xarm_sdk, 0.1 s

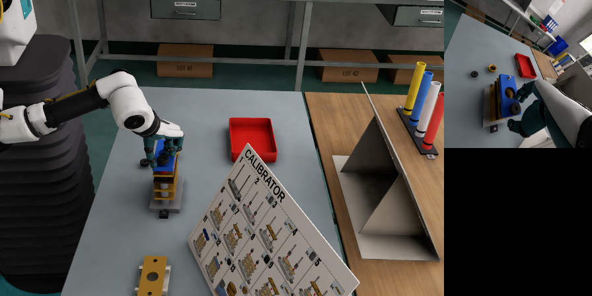R 444 -393 969, 0 0 -100, 64 77 0, 45, tips 15 18 124, 24 77 125, 7 78 124, -10 41 60, -22 40 54. Base. Camera 499 -1347 1683, 8 81 -58, 100 -8 3
arm.set_servo_cartesian([444.3, -392.7, 969.2, -179.9, -0.2, 140.3])
arm.set_gripper_position(395)
arm.move_thumb(15.3, 17.7, 124.2)
arm.move_index(23.6, 76.6, 125.1)
arm.move_middle(6.6, 78.0, 124.4)
arm.move_ring(-9.6, 41.0, 59.9)
arm.move_little(-21.8, 40.1, 53.9)
base.move(0.0, 0.0, 0.0)

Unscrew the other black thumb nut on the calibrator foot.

arm.set_servo_cartesian([444.2, -392.3, 969.1, -179.9, -0.2, 122.1])
arm.set_gripper_position(383)
arm.move_thumb(14.8, 18.1, 124.2)
arm.move_index(23.6, 76.0, 125.2)
arm.move_middle(6.5, 76.3, 125.4)
arm.move_ring(-9.6, 40.6, 65.2)
arm.move_little(-21.6, 38.8, 59.3)
base.move(0.1, 0.1, 0.0)
